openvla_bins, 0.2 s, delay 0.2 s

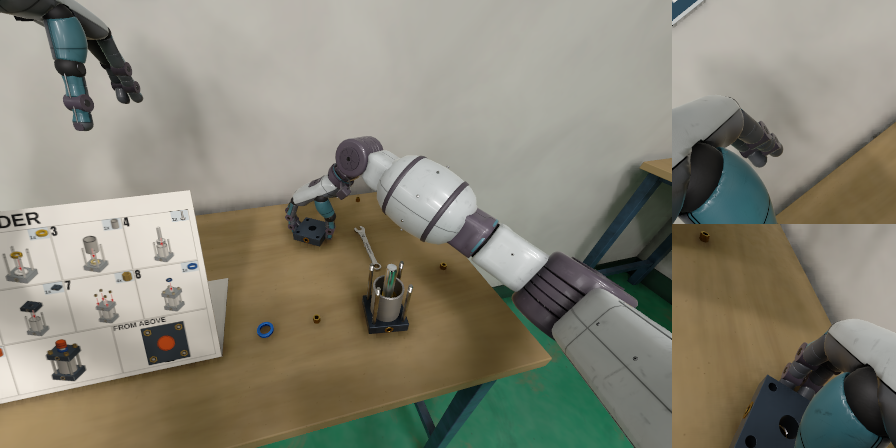R -63 14 777, 0 79 61, -93 -22 29, 73, tips 22 12 153, 33 105 155, 9 105 155. L -360 -190 455, 0 79 61, 9 61 -79, 119, tips 21 14 152, 30 -130 154, 6 -130 154. Base. Camera 1363, 0 -79 -61

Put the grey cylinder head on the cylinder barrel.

128 124 125 128 128 128 123 128 128 128 128 128 128 128 128 128 128 128 128 128 128 128 255 128 128 128 128 128 128 128 128 128 128 128 128
